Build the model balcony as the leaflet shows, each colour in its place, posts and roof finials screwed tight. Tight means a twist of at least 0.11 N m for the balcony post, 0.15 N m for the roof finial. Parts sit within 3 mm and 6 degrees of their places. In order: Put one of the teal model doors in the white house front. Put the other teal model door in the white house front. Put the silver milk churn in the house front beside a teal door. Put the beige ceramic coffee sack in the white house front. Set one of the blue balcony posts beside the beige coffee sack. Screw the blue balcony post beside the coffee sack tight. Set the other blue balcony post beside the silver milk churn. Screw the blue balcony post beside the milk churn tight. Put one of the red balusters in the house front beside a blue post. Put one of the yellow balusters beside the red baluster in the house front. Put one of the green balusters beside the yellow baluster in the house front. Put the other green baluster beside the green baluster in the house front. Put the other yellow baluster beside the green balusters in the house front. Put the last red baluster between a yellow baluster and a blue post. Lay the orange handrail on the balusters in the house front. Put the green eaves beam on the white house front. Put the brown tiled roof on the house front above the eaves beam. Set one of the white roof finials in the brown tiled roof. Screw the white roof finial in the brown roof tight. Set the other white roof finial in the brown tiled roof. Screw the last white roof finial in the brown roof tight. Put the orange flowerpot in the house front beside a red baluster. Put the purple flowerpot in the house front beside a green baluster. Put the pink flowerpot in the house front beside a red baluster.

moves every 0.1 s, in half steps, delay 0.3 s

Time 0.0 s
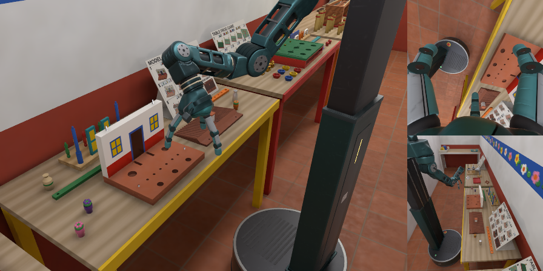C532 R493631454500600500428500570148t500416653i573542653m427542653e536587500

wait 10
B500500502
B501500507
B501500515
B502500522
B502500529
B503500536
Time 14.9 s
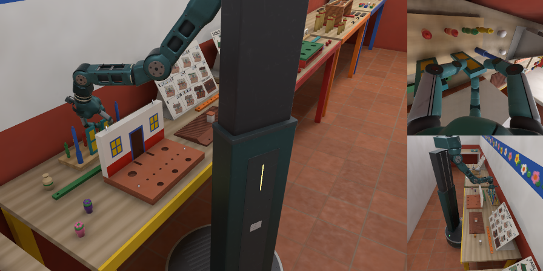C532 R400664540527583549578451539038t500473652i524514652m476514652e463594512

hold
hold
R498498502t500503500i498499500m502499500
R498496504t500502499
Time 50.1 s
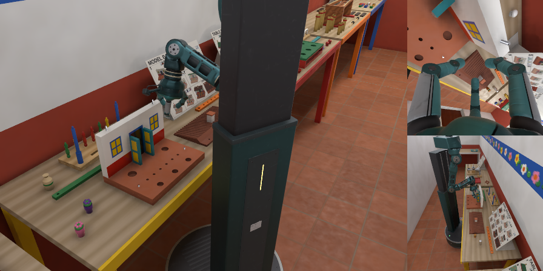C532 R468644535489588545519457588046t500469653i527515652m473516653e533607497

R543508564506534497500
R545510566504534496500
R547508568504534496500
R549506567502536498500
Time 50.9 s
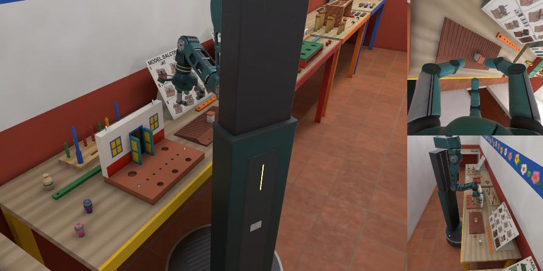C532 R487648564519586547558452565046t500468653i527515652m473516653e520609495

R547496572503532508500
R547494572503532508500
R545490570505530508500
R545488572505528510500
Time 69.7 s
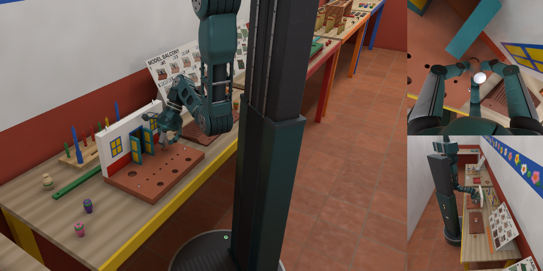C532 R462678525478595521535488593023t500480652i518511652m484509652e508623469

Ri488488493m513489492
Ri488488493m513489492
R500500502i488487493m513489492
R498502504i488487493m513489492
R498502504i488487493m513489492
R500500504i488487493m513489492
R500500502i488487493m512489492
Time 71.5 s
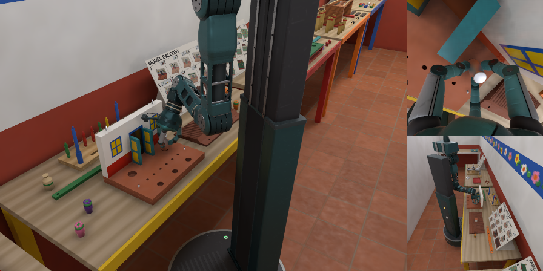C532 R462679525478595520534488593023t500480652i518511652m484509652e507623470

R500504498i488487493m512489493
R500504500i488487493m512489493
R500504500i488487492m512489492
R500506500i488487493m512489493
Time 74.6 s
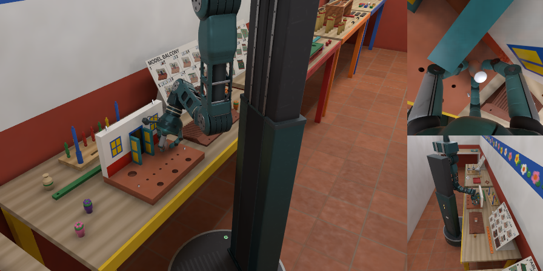C532 R462682525478595520534488593032t500476652i521512652m479512652e507623470

R500472498511500507500t500498500m498501500
R500462498515498511500
R504454500517494512500
R506452501520490516500
R508454499524486520500
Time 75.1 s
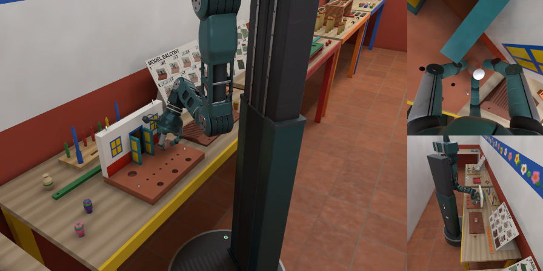C532 R462679525476594525535485593036t500474652i523513652m477513652e508622467

R506458497526482520500
R502458496526480518500
R499458494526478518500
R497456492526476516500
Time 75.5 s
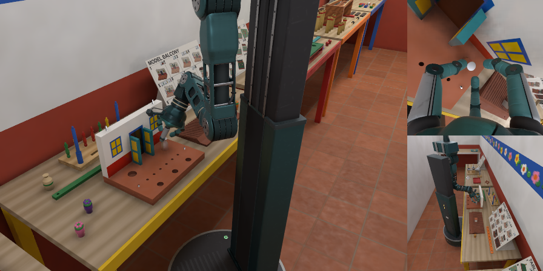C532 R462668526462585536531475592037t500473652i523513652m477513652e511622459

R493456489527476513500
R491456487527474509500
R489454487527474507500
R486458485527474507500
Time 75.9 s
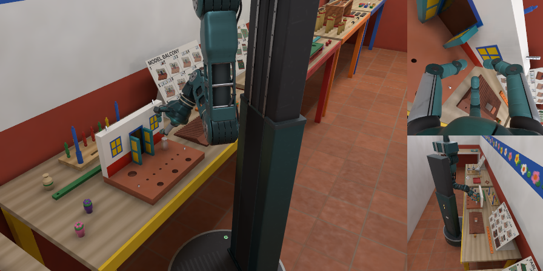C532 R462658525445571544519460590037t500473652i523513652m477513652e511620451

R484460483525472508500
R480464482525470506500
R476468482524470504500
R474470482524470502500
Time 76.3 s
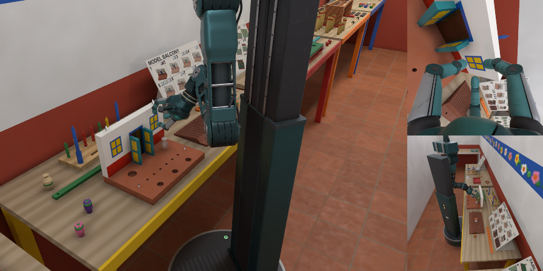C532 R459648522432558545506443582037t500473652i523513652m477513652e511619447

R472472483524470502500
R470474483522470502500
R468476485522470500500
R469480487524468500500
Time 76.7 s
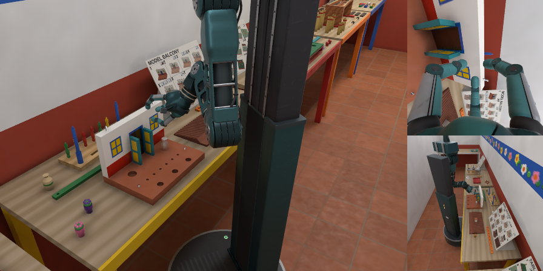C532 R454640517421548538490429569037t500473652i523513652m477513652e512618446

R469482487524468502500
R469482487524470502500
R467484489524472502500
R467484489524472502500
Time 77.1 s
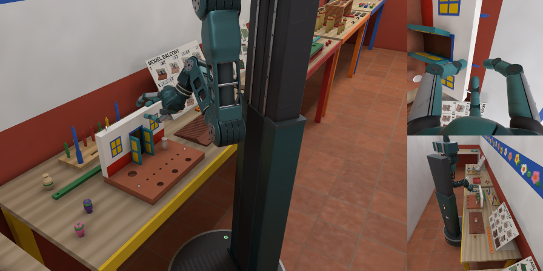C532 R447635514413542526476418552037t500473652i523513652m477513652e515619450

R467486491524472502500t500497500i502501500m497501500
R465488495526472501500t500493500i506503500m494503500
R466490497526472503500t500494500
R466492499526472503500
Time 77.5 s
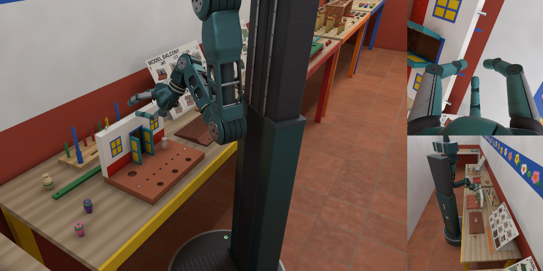C532 R439631511408537514468410529037t500473652i523513652m477513652e515620455

R468494501528474501500
R470494501528474501500
R472496499528474501500
R472496501528474501500
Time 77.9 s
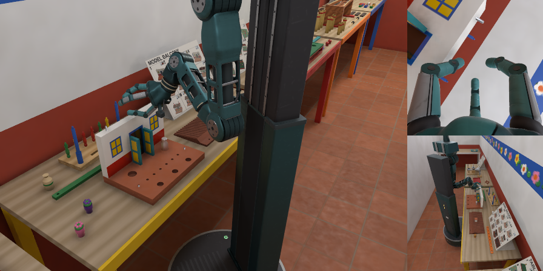C532 R432629509406534501466406503049t500467653i528516652m472516652e514622461

R474498501528474499500
R476500498528474499500
R478500498526478499500
R486500497516486498500
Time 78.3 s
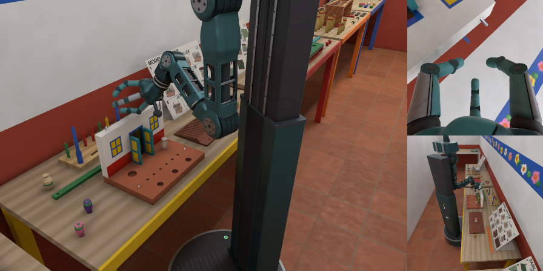C532 R426628509407534491468408479050t500467653i529517652m471517652e511622466

R496500498
R500500500502500500500
hold
hold
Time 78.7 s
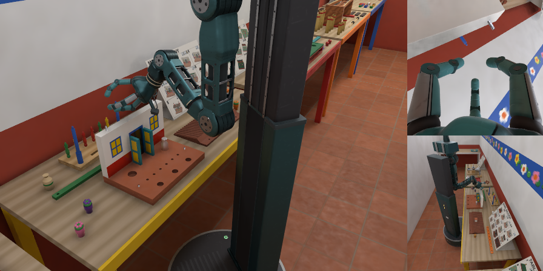C532 R421628509410538481474414456050t500467653i529517652m471517652e508623470

R492500497512490499500
R483502494524478496500
R479504492528474495500
R481502490528474495500
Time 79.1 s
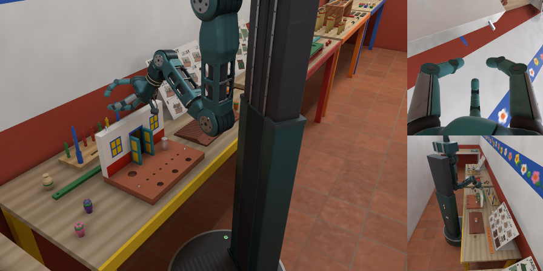C532 R421628509410538481473415455050t500467653i529517652m471517652e508623470

R483500488527474493500
R486502483525474493500
R488502481525474493500
R490502479525472491500
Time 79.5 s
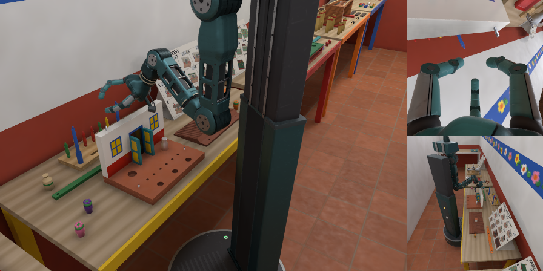C532 R417629507415546473481426435050t500467653i529517652m471517652e505623473

R489500475525472491500
R491500471525474489500
R497498468525474489500
R498496464525472489500
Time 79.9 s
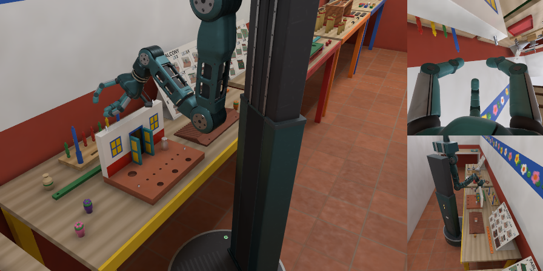C532 R415629503423555467491440421050t500467653i529517652m471517652e502622475

R498498462525472489500
R500498458523472490500
R500498458523472490500
R498500458523472490500
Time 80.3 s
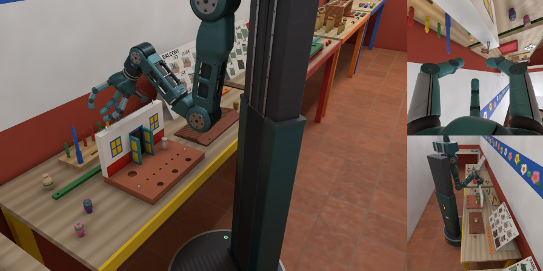C532 R414630495437569464506459409050t500467653i529517652m471517652e498622476

R492504459525472489500
R486506463525472489500
R479510466525472489500
R469516471525474491500
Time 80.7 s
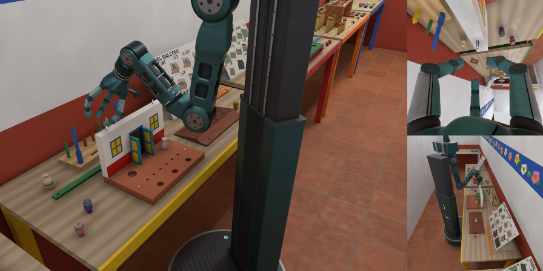C532 R414630486450580466523475406050t500467653i529517652m471517652e495622475

R457522476527474493500
R448528479527474493500
R436532482528476495500
R430536487528476495500
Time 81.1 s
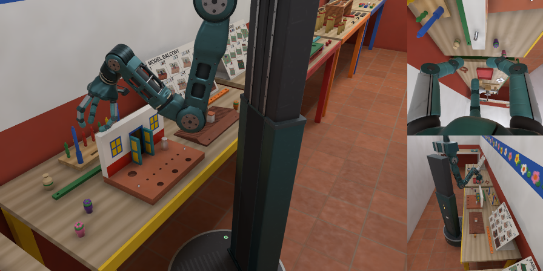C532 R410632479463589474541490409050t500467653i529517652m471517652e489621473

R427542491528476497500
R427544495528476499500
R428546499526476499500
R428548499524476500500
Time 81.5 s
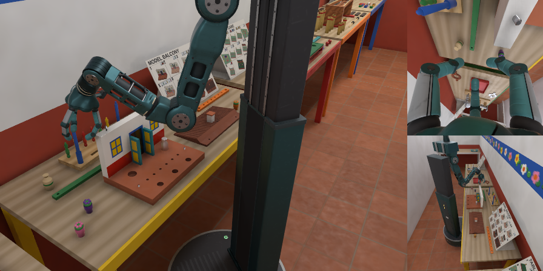C532 R397640476472595487558506419050t500467653i529517652m471517652e480619471

R434552499522476500500
R440554498520476500500
R447552497516476498500
R456548498512478499500
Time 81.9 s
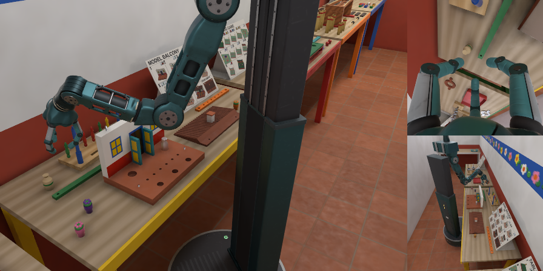C532 R381650475475597502572520434050t500467653i529517652m471517652e471615469

R468540501510482501500
R476534502506486501500
R486526501504490500500
R492516499502492500500
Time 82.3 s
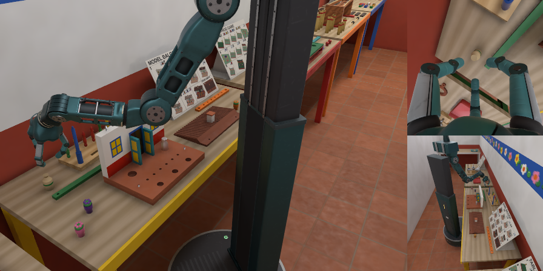C532 R369661475476597510583526451050t500467653i529517652m471517652e463611467

R496508498
hold
hold
hold
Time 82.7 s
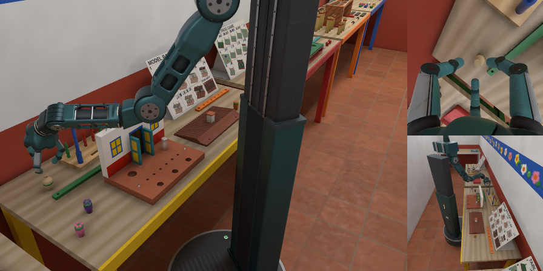C532 R365667475476596512587527460050t500467653i529517652m471517652e460609467

R500510500e502512500
R500526500e502526500
R500536500e502536500
R500530500e502532500
R500516500
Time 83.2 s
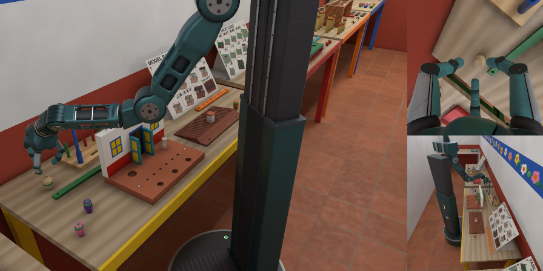C532 R365668475475596512587527460050t500467653i529517652m471517652e460610467

hold
hold
hold
R500514498
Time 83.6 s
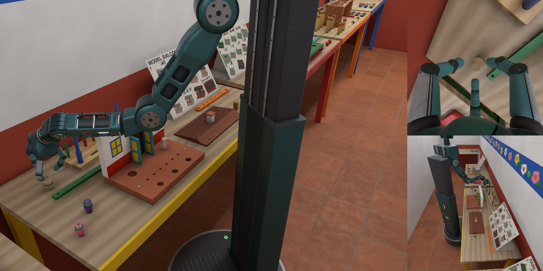C532 R365674475475596512587527460050t500467653i529517652m471517652e460616467

R498526498
R498528498
R498526498500500502500
R500526498
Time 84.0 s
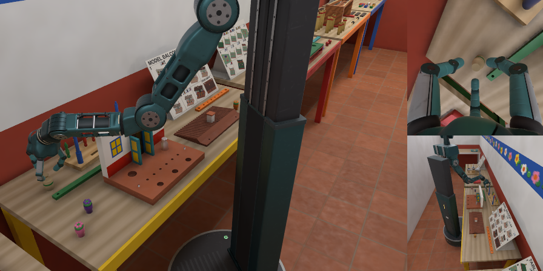C532 R365674475475596512587527460050t500467653i529517652m471517652e460615467

R500526498
R498526498
R498526498
R500516500
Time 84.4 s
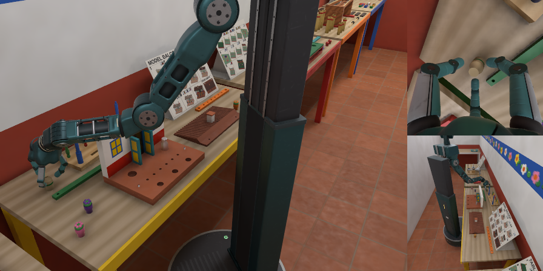C532 R365681474475596512587528460050t500467653i529517652m471517652e458614467

R500504500
hold
hold
Rt500505500i496498500m504498500
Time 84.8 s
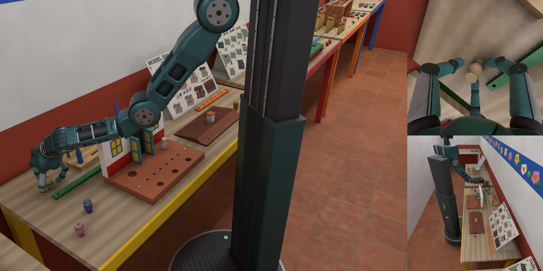C532 R364686474475596512587528460050t500467653i529517652m471517652e456613467

R500502500
Rt500501500i499500500m501499500
Rt500504498i494497498m506497498
Rt500501500i498499500m501499500
Rt500504500i496498500m504498500
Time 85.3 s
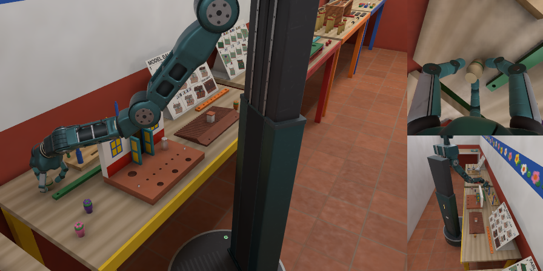C532 R364686474475596512587528460044t500470653i527515652m473515652e456613467

Ri498499501
Rt500504500i497498500m503498500
Rt500504500i496498500m504498500
Rt500504500i496498500
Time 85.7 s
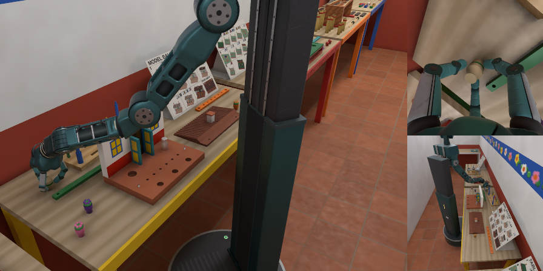C532 R364687474475596512587528460038t500473652i524514652m476514652e456613467

Rt500499500i501500500m504498500
Rt500501499i498499499m501499499
Rt500506498i492495497m507496497
Rt500511496i487492494m510494495
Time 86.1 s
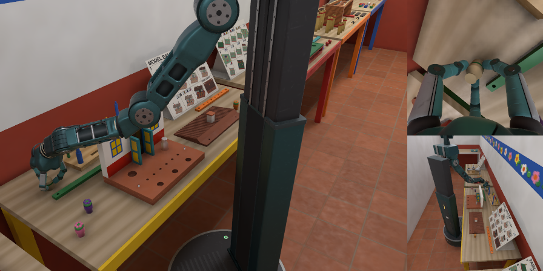C532 R364686474475596512587528460030t500477652i521512653m480512652e456613467

hold
Rt500508497m510494495
hold
hold
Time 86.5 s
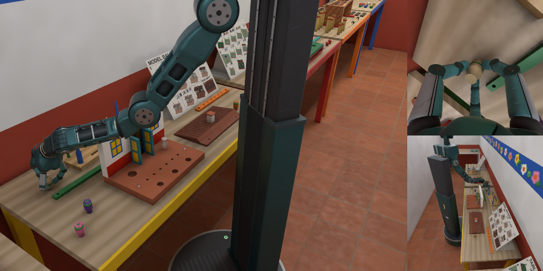C532 R364687474475596512587528460028t500478652i520511652m481511652e456613467

R500494500
R500486500
R502476500
R502468500
R506456495500504500500
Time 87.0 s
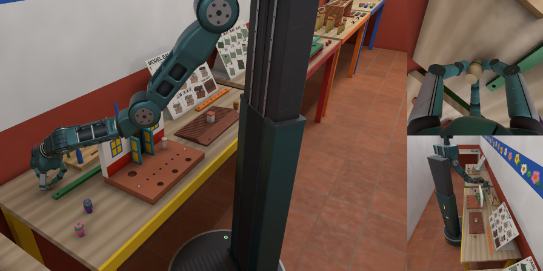C532 R364686474475596512587528460027t500478652i520511652m481511652e456613467

R513446491500510498500
R528442479500514496500t500509496i488493494m511494495
R543448470498516496500t500510496i486492493m512493494
R554466460496518496500t500511495i485491492m514492493
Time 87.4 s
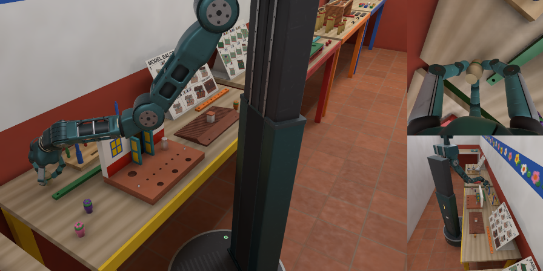C532 R365679474475596512587528459027t500478652i520511652m481511652e459615467

R562484458498520496500t500512495i484490492m515492493
R570496461500518498500
R573502467500516500500
R574502475500516500500
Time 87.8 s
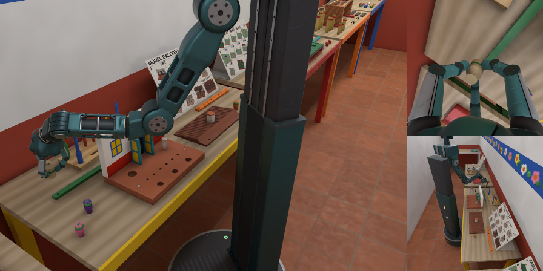C532 R374669468478597513582525448027t500478652i520511652m482511652e466619464

R575498483502518500500
R575496490502516498500
R578494496502516498500
R579492504504516498500
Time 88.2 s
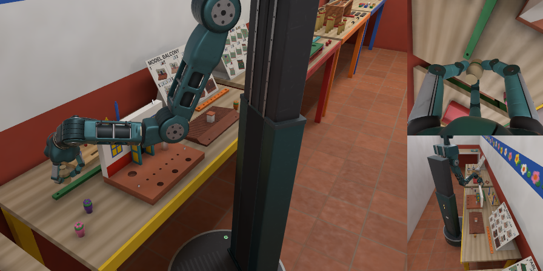C532 R389668460480597515574525438027t500478652i519511652m482511652e476623462

R579490510504516498500
R578490512502518498500
R578490516500518498500
R577490523500520498500
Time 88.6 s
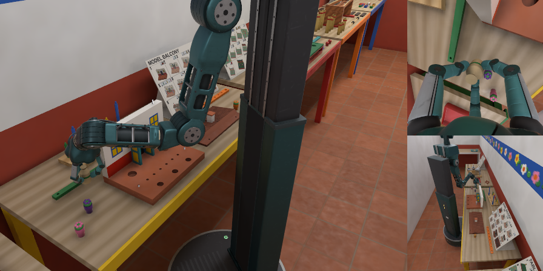C532 R406666460482597519567526430027t500478652i519511652m482511652e488627463

R575492529500522498500
R568498539500526498500
R559508548500528498500
R544522556500530498500
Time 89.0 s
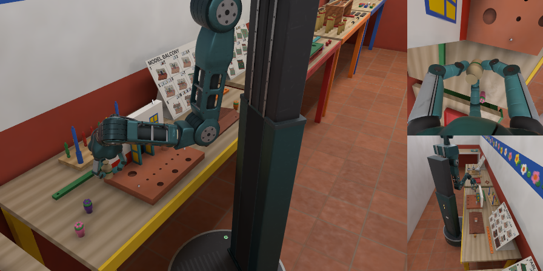C532 R424664463486597522557526422027t500478652i519511652m482511652e498629468

R528534560500532500500t500507497i489493495m510495495
R512538555502528500500i489493495
R501538546502522502500t500509496i488492494m511494494
R491536533500514502500t500510496i486491493m513493494
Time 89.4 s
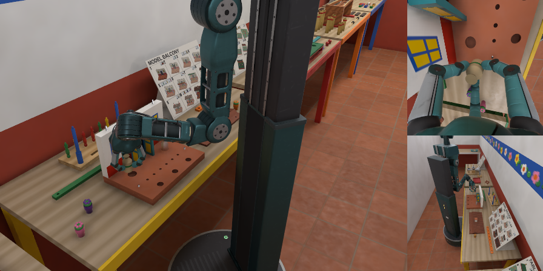C532 R436665472490597523542525413027t500478652i519511652m482511652e507629472

R490532523500508500500t500512495i484490492m515492493
R489524515i485490492
R491516509i485490492
R494508503t500509496i487491493m512493494
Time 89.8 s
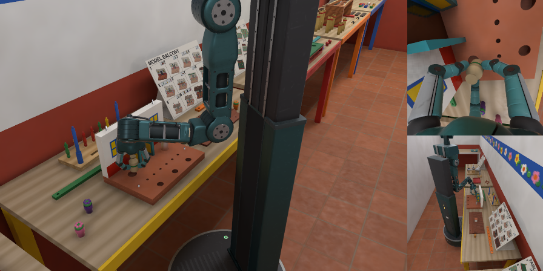C532 R438674484494597525524525406027t500478652i520511652m482511651e508629472

R498500500500500502500t500507497i490493495m510495495
Ri490493495
R500500500i490493495
Ri490493495
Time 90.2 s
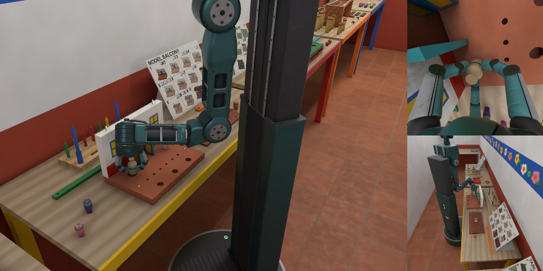C532 R436678486495597525522525406027t500478652i519511652m482511652e507629472

R498502500
R498502498498500498500i490493495
R498504498496500498500i490493495
R496504500i490493495
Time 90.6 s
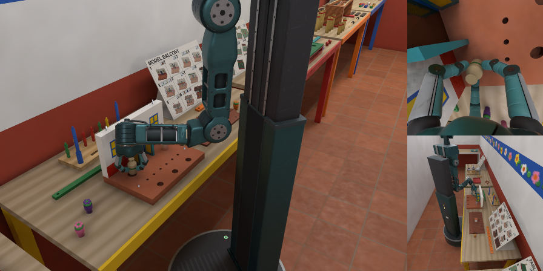C532 R436678486494597525522525406027t500478652i520511652m482511652e507629472

R498504500498500500500i490492495
Ri490492495
Ri490492495
Ri490492495
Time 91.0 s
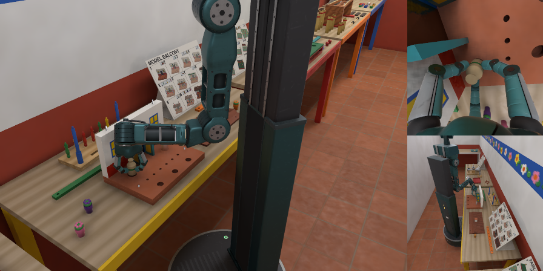C532 R435679486495597523522523405027t500478652i520511652m482511652e506629472

Ri490492495
Ri490492495
Ri490492495
R502502500i490492495
R502506500i490492495
R500506500i490492495
R500504500i490492495
R500506502i490492495
